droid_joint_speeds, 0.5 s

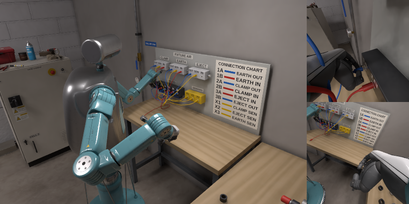R joints -27 59 50 127 103 -80 0, 311 -352 230, -17 39 -91, 91 42 0, 9, tips 18 30 106, 18 65 108, 6 43 74. L joints 33 22 23 87 -24 -93 97, 488 613 124, 50 18 -85, 50 -86 11, 0, tips 17 -35 106, 18 -56 109, 7 -45 63. Torso joints 317. Base. Camera 116 -1127 790, 17 90 -41, 97 -22 -6

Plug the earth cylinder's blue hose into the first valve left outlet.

[0.00, 0.00, -0.01, 0.00, 0.00, 0.00, 0.00, 0.90, 0.000, 0.000, 0.000, 0.000, 0.000, 0.000, 0.000, 0.000, 0.000, 0.09, 0.02, -0.03, -0.15, -0.02, 0.05, 0.02, 1.00, 0.000, 0.000, 0.000, 0.000, 0.000, 0.000, 0.000, 0.000, 0.000, 0.000, 0.000, 0.000, 0.000]
